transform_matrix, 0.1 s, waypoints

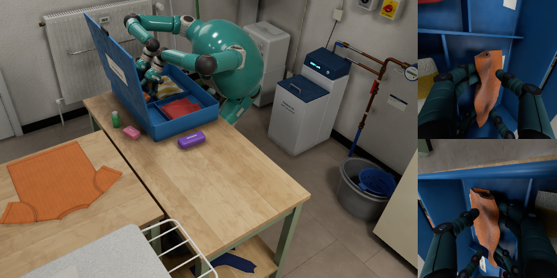R 557 -38 850, 53 0 -85, -85 0 -53, 27, tips 0 -23 146, 12 21 146, -12 21 147. L 559 79 851, 53 0 -85, 85 0 53, 28, tips 0 23 146, 12 -22 147, -12 -21 147. Base. Camera 1239 1571 1925, -46 -61 -64, -82 57 4
right matrix: -0.001 -0.848 0.530 0.557 -1.000 0.002 0.002 -0.038 -0.003 -0.530 -0.848 0.850; gripper: 0.027; thumb: 0.000 -0.023 0.146; index: 0.012 0.021 0.146; middle: -0.012 0.021 0.147
left matrix: 0.002 0.848 0.531 0.559 1.000 -0.002 -0.001 0.079 0.000 0.531 -0.848 0.851; gripper: 0.028; thumb: 0.000 0.023 0.146; index: 0.012 -0.022 0.147; middle: -0.012 -0.021 0.147
base: 0.000 0.000 0.000

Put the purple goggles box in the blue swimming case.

right matrix: -0.001 -0.845 0.535 0.554 -1.000 0.003 0.003 -0.038 -0.004 -0.535 -0.845 0.854; gripper: 0.034; thumb: 0.000 -0.026 0.146; index: 0.012 0.024 0.146; middle: -0.012 0.024 0.147
left matrix: 0.003 0.847 0.531 0.556 1.000 -0.003 -0.001 0.079 0.000 0.531 -0.847 0.855; gripper: 0.035; thumb: 0.000 0.026 0.146; index: 0.012 -0.026 0.147; middle: -0.012 -0.026 0.146
base: 0.000 0.001 0.000
